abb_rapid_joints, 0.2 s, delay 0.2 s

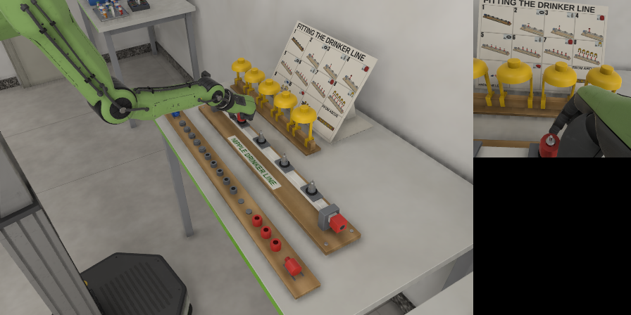R joints 13 -4 64 -33 36, 587 -94 101, 21 41 -89, 89 -46 -1, 19, tips 15 23 124, 15 72 126, 7 43 72, -10 42 62. Torso joints 937. Base. Camera -48 -939 786, 45 63 -63, 78 -62 -7
MoveAbsJ [13.4,-3.6,64.1,-33.0,36.3], vmax, fine, tool0;
g_MoveTo 19.4;
Set_thumb [15.2,23.1,124.0];
Set_index [15.1,71.7,125.7];
Set_middle [6.6,43.3,71.5];
Set_ring [-9.8,41.6,62.0];
Set_torso [936.7];
Set_base [0.0,0.0,0.0];

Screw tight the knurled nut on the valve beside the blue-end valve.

MoveAbsJ [16.4,-4.0,63.2,-39.3,22.0], vmax, fine, tool0;
g_MoveTo 19.1;
Set_thumb [15.4,22.8,124.0];
Set_index [15.1,70.6,125.6];
Set_middle [6.7,43.4,74.1];
Set_ring [-9.8,41.0,65.0];
